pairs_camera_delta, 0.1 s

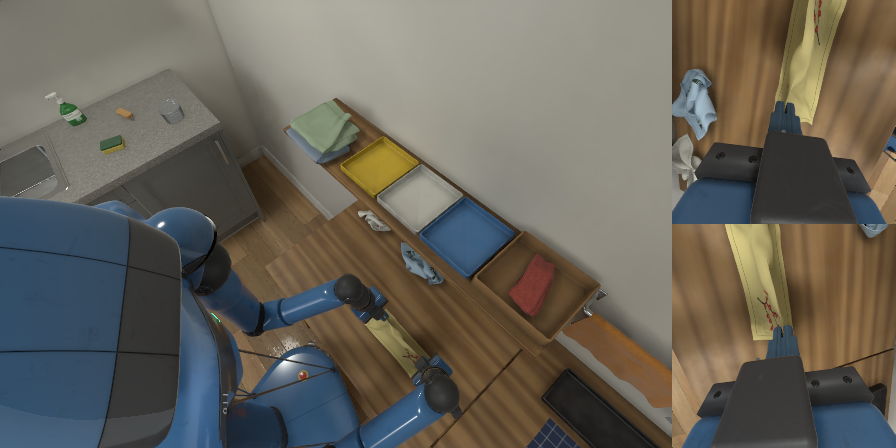R 258 400 948, 11 12 99, 71 -71 1, 2. L 146 284 1031, 50 51 70, -71 71 -1, 3. Base. Camera 1138, -9 -54 -84

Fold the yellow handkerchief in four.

R: position x=+5 y=-23 z=-2 rotation rx=+2.2 ry=+1.4 rz=-2.9 grip=+1 | L: position x=+2 y=-19 z=-4 rotation rx=+2.2 ry=+1.4 rz=-2.9 grip=+3 | base forward=+0 left=+0 turn_left=+0.0
